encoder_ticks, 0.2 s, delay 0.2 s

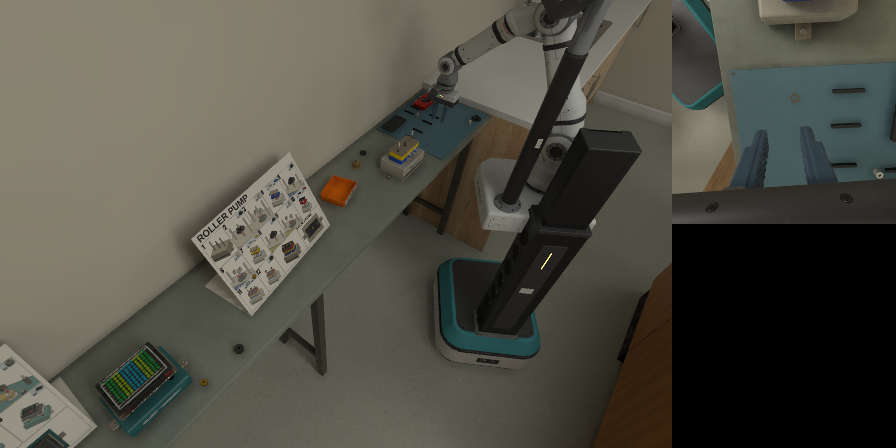R joints -55 20 116 1 43 85, 320 374 1022, 0 0 -100, 50 87 0, 29. Torso joints 556. Base. Camera -1085 603 1947, 65 8 -75, 13 -99 0
1422,2278,3373,2054,2539,3010,29,556,0,0,2048

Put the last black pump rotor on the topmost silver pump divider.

1560,2305,3387,2044,2500,2864,29,556,0,0,2048
